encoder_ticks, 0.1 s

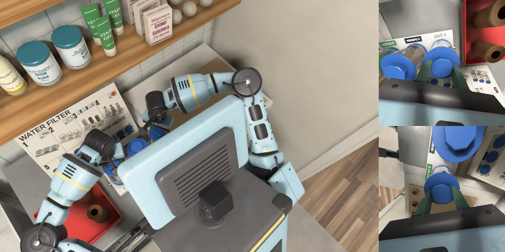R joints 151 23 -120 99 -59 73 126, 487 -105 187, 0 0 -100, 89 45 0, 47. L joints 123 30 -84 100 99 -98 -132, 490 119 186, 0 0 -100, 38 93 0, 47. Torso joints 417. Base. Camera 85 157 1164, 31 -34 -89, -66 -75 6
3765,2310,681,3176,1378,2876,3481,47,3453,2394,1089,3182,3170,930,545,47,417,0,0,2048

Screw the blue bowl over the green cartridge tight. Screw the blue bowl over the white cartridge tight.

3774,2305,669,3173,1388,2868,3570,37,3448,2396,1096,3186,3167,925,457,37,417,0,0,2048
